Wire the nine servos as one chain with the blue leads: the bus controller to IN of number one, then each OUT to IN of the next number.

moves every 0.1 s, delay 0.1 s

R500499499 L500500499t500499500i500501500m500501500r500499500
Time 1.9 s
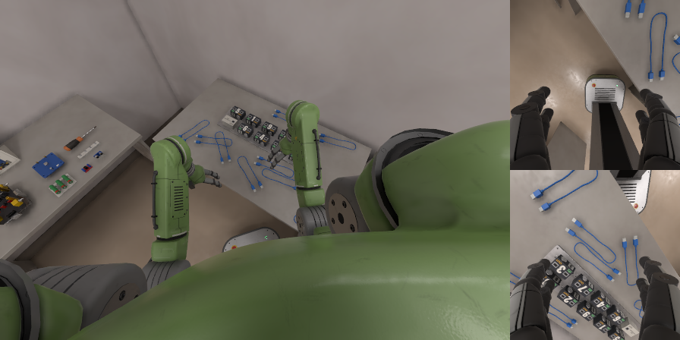C565 R532654333500600500404500471126t518426647i518574647m482574647r482426647e540619262 L444654303500600500596500529126t518574647i518426647m482426647r482574647e447611228 E483565

R499502501500497500500t500506500i500494500m500494500r500506500 L498505505502500500500t500494500i500506500m500506500r500494500
R497507503501492500500t500512500i500489500m500489500r500511500 L496513515505500501500t500488500i500512500m500512500r500488500
R494511508502487500500t500511500i500489500m500489500r500511500e499503503 L492520527509500502500t500489500i500512500m500512500r500488500
R491514513503484500500t500509499i500489499m500489499r500511499e499502505 L488524537513500502500t500491500i500511500m500511500r500489500e500514506
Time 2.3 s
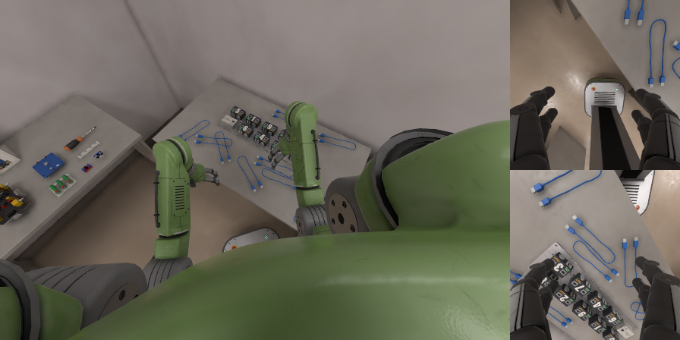C565 R531656335500600501407500463114t518435647i518565647m482565647r482435647e540620263 L443658308499600505596500529114t518565647i518435647m482435647r482565647e446614230 E483565

R489516517504482500500t500506500i500489500m500489500r500511500 L484524543516500503500t500494500i500511500m500511500r500489500
R488515519506482500500t500505500i500489500m500489500r500511500 L483521545518500504500t500495500i500511500m500511500r500489500
R488515520508482500500t500506500i500488500m500488500r500512500 L480516545519499505500t500495500i500511500m500511500r500489500
R487514522509483500500t500507500i500489500m500489500r500511500 L478512544519499506500t500493500i500511500m500511500r500489500
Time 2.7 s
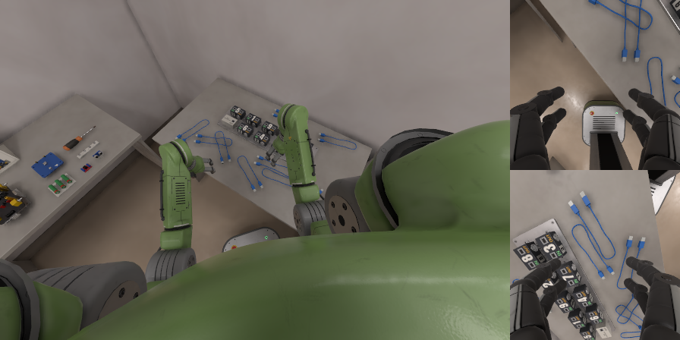C565 R527663343500600507420504440093t518443647i518552647m482552647r482448647e540622265 L436667327494596526596498529092t518556647i518448647m482448647r482552647e446620234 E483565

R487512523510483500500t500508500i500489500m500489500r500511500 L476508542519499508500t500492500i500511500m500511500r500489500
R488511523510483499500t500508500i500488500m500488500r500512500 L474505540519499509500t500491500i500512500m500512500r500488500
R487510523511484498500t500508500i500489500m500489500r500511500 L473501536519498510500t500491500i500511500m500511500r500489500
R487509524512484498500t500509500i500495500m500495500r500505500 L472498533518498511500t500491500i500505500m500505500r500495500
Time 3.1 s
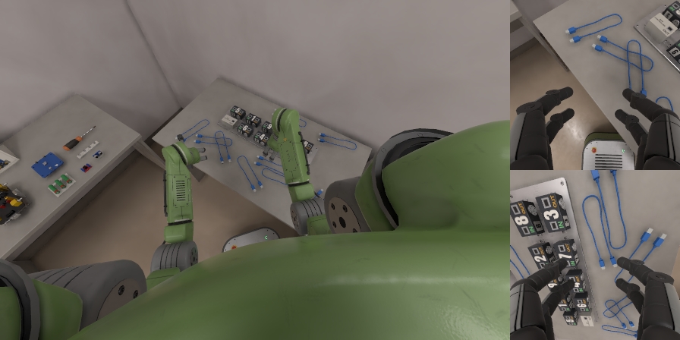C565 R521668353498598519438514423069t518453647i518539647m482539647r482461647e539627268 L425671346484585549595501530070t518547647i518461647m482461647r482539647e445625239 E483565

R488508524512484498500t500509500i500496500m500496500r500504500 L471494530518498512500t500492500i500504500m500504500r500496500
R488507524512485497500i500499500m500499500r500501500 L472491527517497512500t500494500i500501500m500501500r500499500
R488506524513485496500t500508499i500485497m500485497r500515497 L473489525516497512500t500492499i500515497m500515497r500485497
R488505524514485496500t500502500i500499500m500499500r500501500 L473486523516497512500t500498500i500501500m500501500r500499500
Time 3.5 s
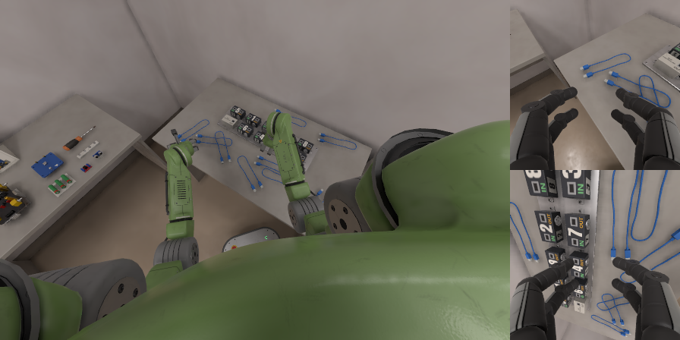C565 R516672365496594534458530414055t518463647i518534647m482534647r482466647e538629270 L412668360469567567593508535055t518537647i518466647m482466647r482534647e445629241 E483565

R489503523514486495500t500505499i500495499m500495499r500505499 L475483521517497512500t500495499i500505499m500505499r500495499
R490501523514487494500t500501500i500506501m500506501r500494501 L478481519517498512500t500499500i500494501m500494501r500506501
R491500523514488493500 L485477517517500511500
R491499523514488493500 L492472516517502510500
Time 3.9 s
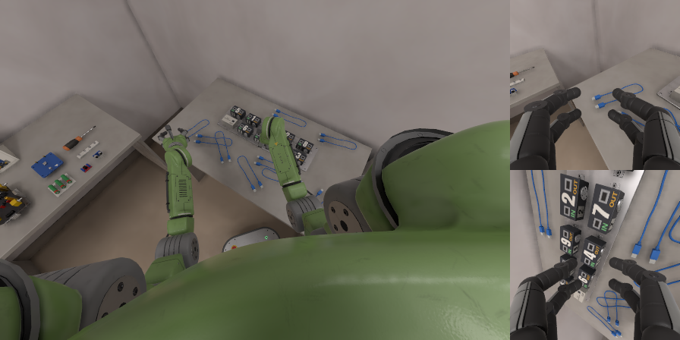C565 R511673376495586551479549415046t518467646i518530646m482530646r482470646e537631271 L402660370457544579590515541047t518533646i518470646m482470646r482530646e444631244 E483565

R492497521514489493500 L500468515517505509500
R493495521515489492500 L508466514517507508500
R493494520515490491500 L516468512516510507500
R493493519515491491500 L522471512514513505500
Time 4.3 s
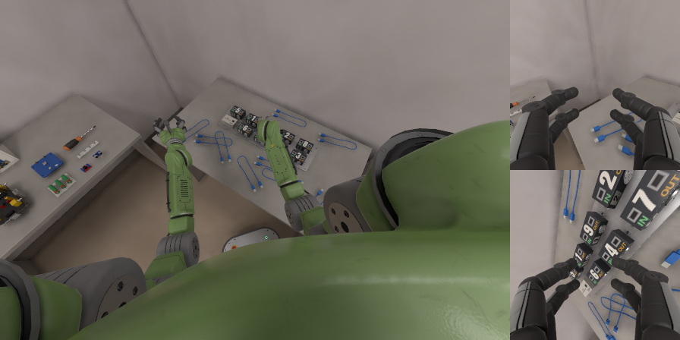C565 R508672386495575566499566425049t518467646i518533647m482533647r482467647e536633272 L403646377460517590591516537050t518533646i518468647m482468647r482532647e443633245 E483565

R494493515513493492500 L522479510510512503500
R496494509510495494500 L517490505505509502500
R497495505507497496500 L514498503501508501500
R497495505506497497500 L513498502501507500500
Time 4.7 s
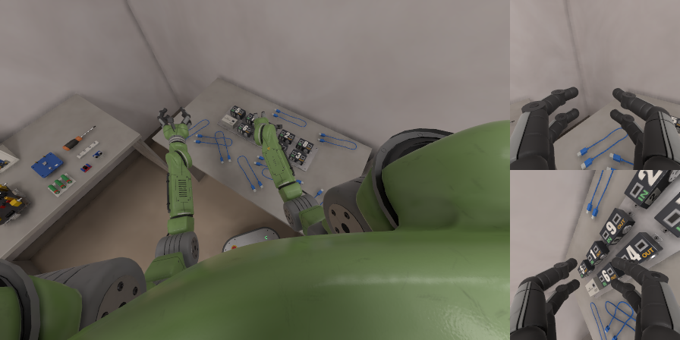C565 R505670392495564577513577437050t518467646i518533647m482533647r482467647e535633272 L412638381474505596596516525050t518533646i518468647m482467647r482532647e443631245 E483565

R498495505505497497500e499501501 L512498503501506501500e499472506
R498496505505497497500 L513498503501506501500
R495493507508496496500 L518501502499508500500
R492491509511495494500 L526510500495512499500
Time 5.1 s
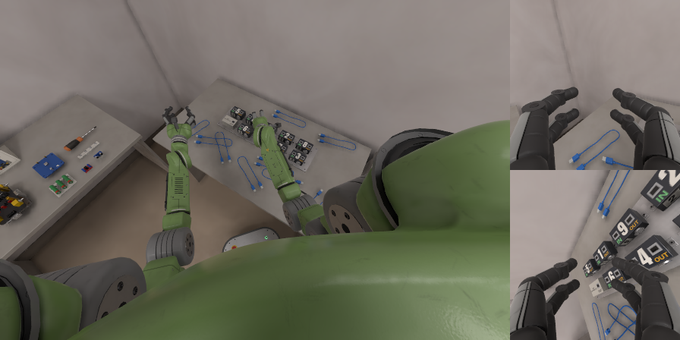C565 R504669396495558582520581444050t518467646i518533647m482533647r482467647e535635272 L417639383483504598597517516050t518533646i518467647m482467647r482532647e443621247 E483565

R491486511513494493500 L530516499492514499500
R491481511514493493500e499502501 L527523497489513499500e497466514
R491478510515493494500 L521527495486511500500e498482509
R490474509516493495500 L516530491484509500500e498492504
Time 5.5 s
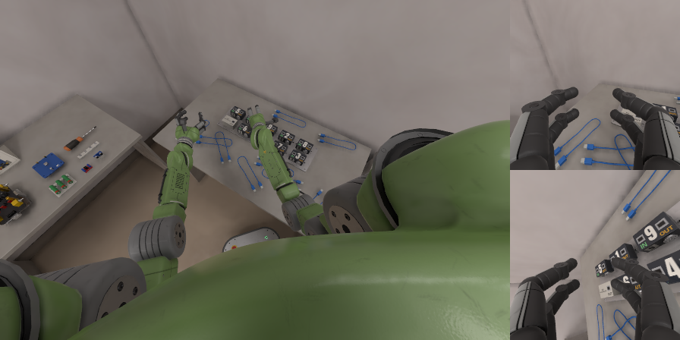C565 R500662401492542590533587463050t518467646i518533647m482533647r482467647e535636273 L429647382501517599599516496050t518533646i518467647m482467647r482533647e442604251 E483565

R489472507516493495500e500497501 L511531489483507501500e499496502
R487471505515492495500e500495501 L507529487483505502500e499498501
R485474502514491495500e500497501 L503526486483503502500e500497501
R481478499513489496500e500501500 L499525483482501503500e500495501
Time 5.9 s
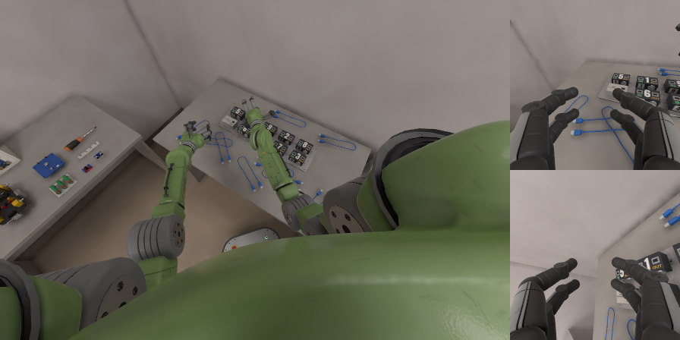C565 R494650404484522596543589487050t518467646i518533647m482533647r482467647e534636273 L434662377510541591597516482050t518533646i518467647m482467647r482533647e442603252 E483565

R477479496512487495500e500502501 L496523481481500504500e500493501
R480485495509488496500e500503500 L496519483485500504500e500495501
R486492495505492497500 L496510488490500503500e500497501
R490498496503494497500e500498501 L497506491493500502500e500499501
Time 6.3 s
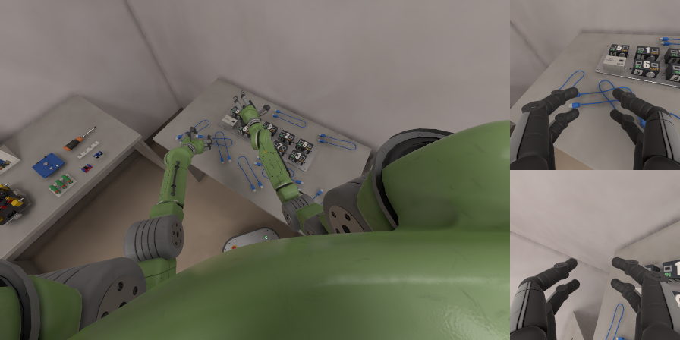C565 R485642403469509595549587508050t518467646i518533647m482533647r482467647e534636273 L433671370508561579596517478050t518533646i518467647m482467647r482533647e442601251 E483565

R491500497502495498500e500500501 L497505492494499501500e500500501
R492499496501495498500e499502502 L498505492494499501500e500501500
R491497496501494498500e499501500 L498504493495500502500e500500501
R491497495501493497500 L498506491494500502500
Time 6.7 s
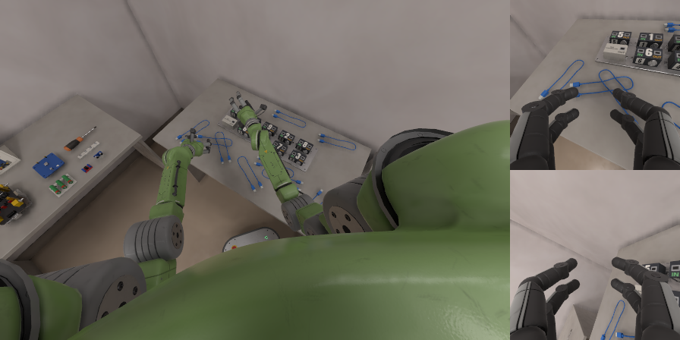C565 R481642402464508593552585513050t518467646i518533647m482533647r482467647e534636273 L431673367506567574596516478050t518533646i518467647m482467647r482533647e442601251 E483565

R486502491501488494500 L496509484490500503500
R481507486499484492500e493395522 L494512476485499504500e501508495
R478516480497480488500 L494513470482499504500
R473522471493477485500e494426519 L494510467481500504500e501510494
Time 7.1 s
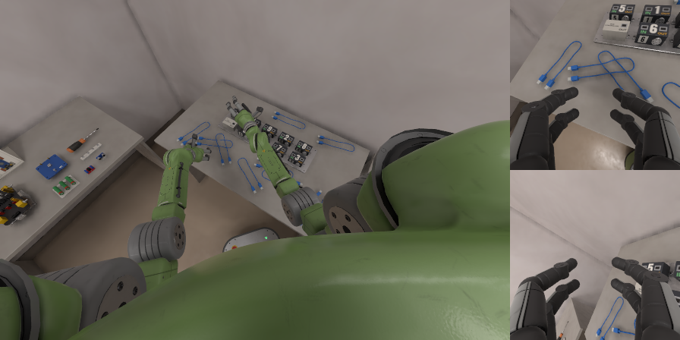C565 R476647402458508590557580519050t518467646i518533647m482533647r482467647e533625275 L429683359502580560595517475050t518533646i518467647m482467647r482533647e442604251 E483565

R474530465490477482500e497450510 L495507466481500503500e501508496
R483535469489482481500e499475505 L496506464481500502500e501506497
R494533480491488482500e499492504 L498501463481501501500e500502499
R501531485492492483500e499498504 L500499462480502501500e500502500
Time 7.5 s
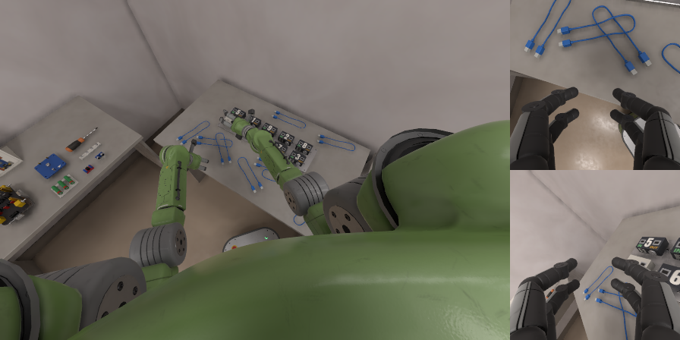C565 R468658390441530575569568527050t518467646i518533647m482533647r482467647e532606279 L427685343498593537595513470050t518533646i518467647m482467647r482533647e443606248 E483565

R505527486492493483500 L503496461480502500500
R507523487493494483500e499495502 L504493461480502499500e500501500
R506513492496496488500e500502499 L503493473486501499500
Re500502500
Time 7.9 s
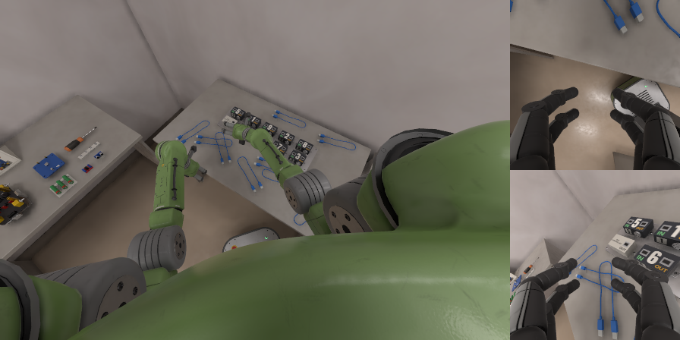C565 R469668384444551565580552528050t518467646i518533647m482533647r482467647e532601280 L427681326498599510594505465050t518533646i518467647m482467647r482533647e443604246 E483565

R501498500 L501498498
hold
hold
R504505496498498494500 L502497493496500499500e500502501
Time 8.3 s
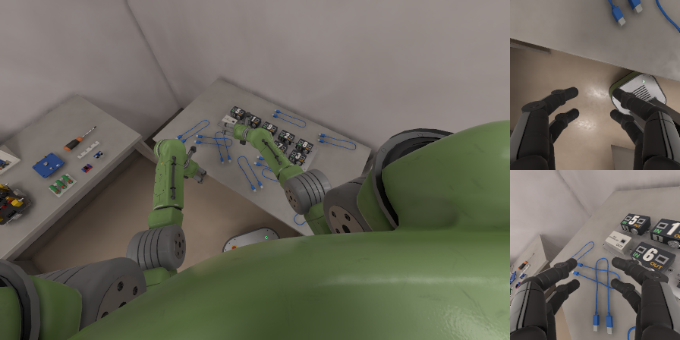C565 R470668384445553564581551528050t518467646i518533647m482533647r482467647e532602279 L427680325499600507594504465050t518533646i518467647m482467647r482533647e443604246 E483565

R510513491496495487500e500497501 L503494484493501498500e500503500
R515516488496494483500e501502497 L503495487494501499500
R517516486495494482500e501503497 L502498494
R517512486495493483500e501501499
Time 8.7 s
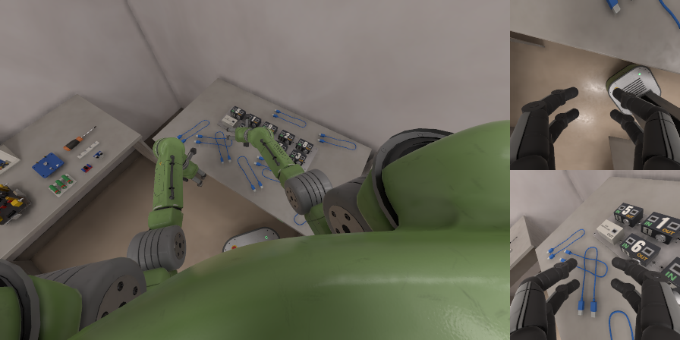C565 R475674381452566557588536532050t518467646i518533647m482533647r482467647e532601279 L428679321500600500593500464050t518533646i518467647m482467647r482533647e443604246 E483565

R518513486495493483500e501505497 L500500498e500500501
R518510485494493483500
R519509483494492483500
R519507482494491484500
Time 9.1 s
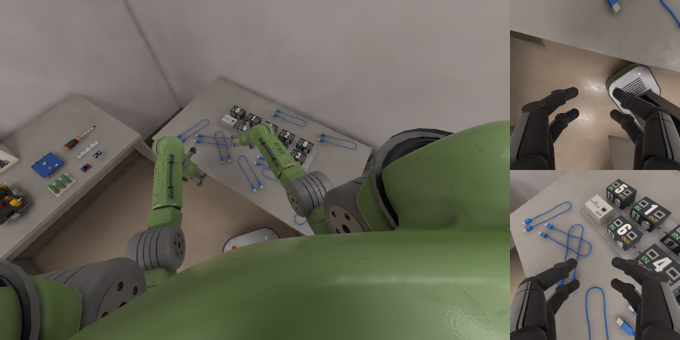C565 R483678374465581547591517539050t518467646i518533647m482533647r482467647e532601278 L428678321500600500593500464050t518533646i518467647m482467647r482533647e443603246 E483565

R518506481493490485500
R518504480492489485500
R517502479491489486500
R516500478491488487500
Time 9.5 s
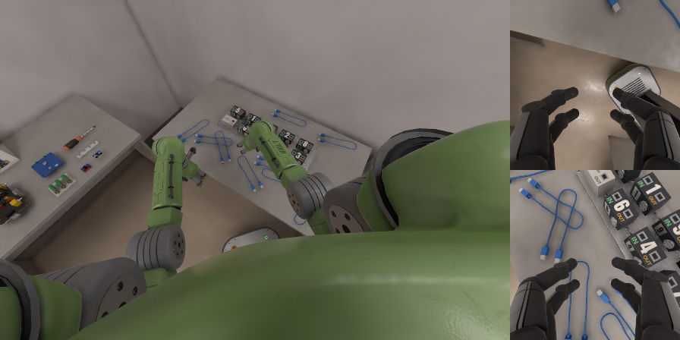C565 R490681367477591535587503550050t518467646i518533647m482533647r482467647e533601277 L428678321500600500593500464050t518533646i518467647m482467647r482533647e443603246 E483565

R516499477491487488500
R516497476490487489500
R515496475489487490500
R514494475489486491500
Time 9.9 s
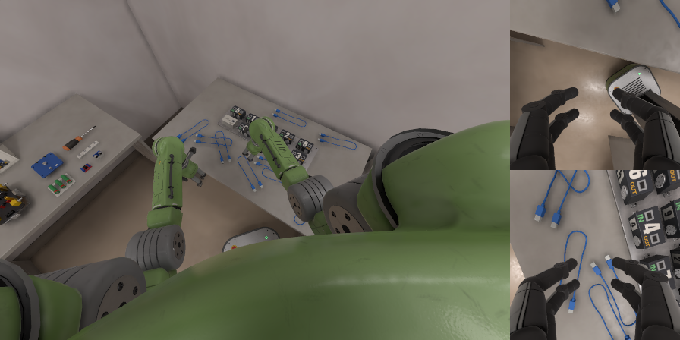C565 R499681355490598518574495567050t518467646i518533647m482533647r482467647e534602275 L428678321500600500593500464050t518533646i518467647m482467647r482533647e443603246 E483565

R513492475489486492500
R510492479490488494500
R507494484493490496500
R503496491496494498500
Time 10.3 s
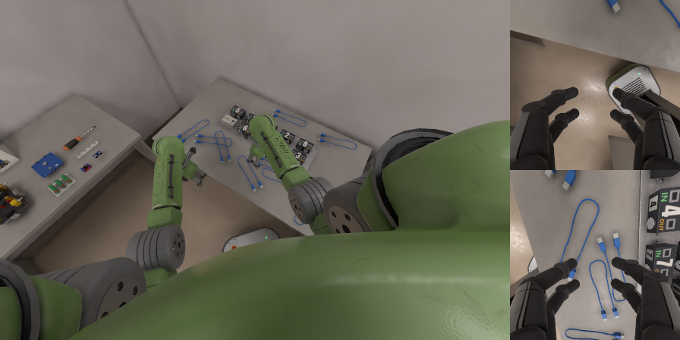C565 R504678346499600503560498580050t518467646i518533647m482533647r482467647e534602274 L428678321500600500593500464050t518533646i518467647m482467647r482533647e443603246 E483565

R501499496
hold
hold
R500499499
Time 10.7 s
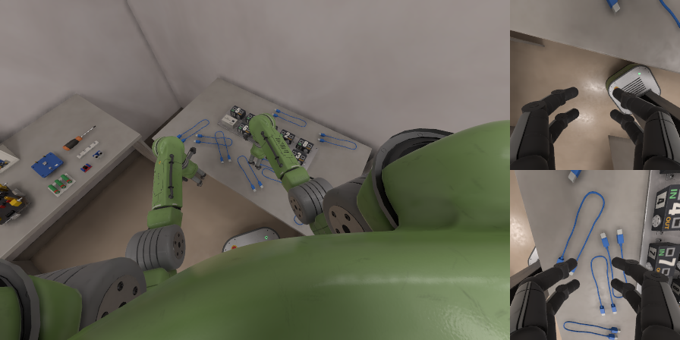C565 R505678344500600500557499582050t518467646i518533647m482533647r482467647e534602274 L428678321500600500593500464050t518533646i518467647m482467647r482533647e443603246 E483565

hold
R500499498
R500498498 L501499498
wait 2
R500500499
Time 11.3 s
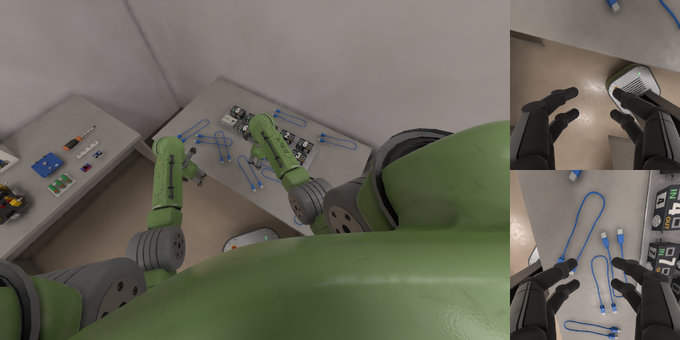C565 R505677344500600500557500582050t518467646i518533647m482533647r482467647e534603273 L428678320500600500593500464050t518533646i518467647m482467647r482533647e443603246 E483565

hold
B500501499
B502504496
B506510492
B510516486
B513522481
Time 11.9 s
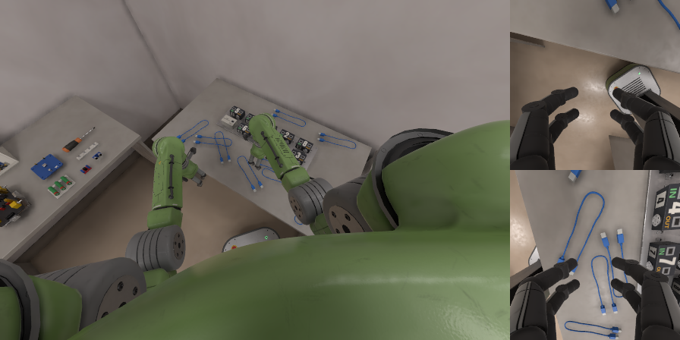C565 R504677344500600500557500582050t518467646i518533647m482533647r482467647e533603274 L428677321500600500593500464050t518533646i518467647m482467647r482533647e442603246 E483565

B517527476
B520532472
B523537467
B526541463
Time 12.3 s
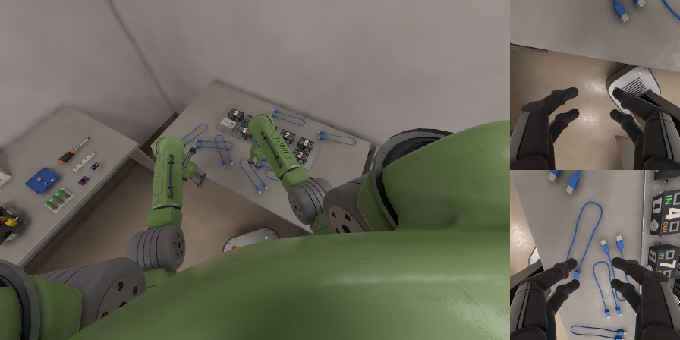C565 R504678344500600500557500582050t518467646i518533647m482533647r482467647e533603274 L428678321500600500593500464050t518533646i518467647m482467647r482533647e443603246 E483565

B529545460
B531549456
B533553453
B535555451
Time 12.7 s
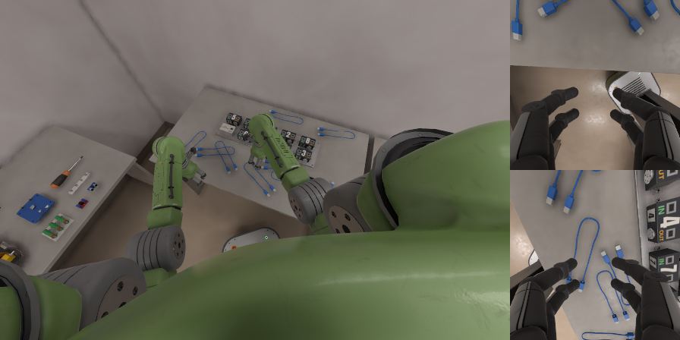C565 R504678344500600500557500582050t518467646i518533647m482533647r482467647e533603274 L428677321500600500593500464050t518533646i518467647m482467647r482533647e442603246 E483565

B537557449
B539559447
B539560446
B539561445
